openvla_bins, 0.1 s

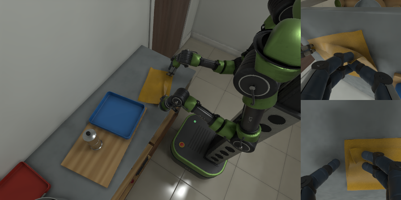R 138 -210 1252, -38 46 80, -14 83 -54, 38, tips 0 -28 146, 12 27 147, -12 27 147. L 77 2 1080, -11 -17 98, -67 74 5, 0, tips 0 3 145, 12 -3 147, -12 1 146. Base. Camera 978, 4 -52 -85

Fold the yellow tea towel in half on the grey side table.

128 128 128 128 128 128 77 128 128 128 128 128 128 128 128 128 128 128 128 128 128 128 0 128 128 128 128 128 128 128 128 128 128 128 128
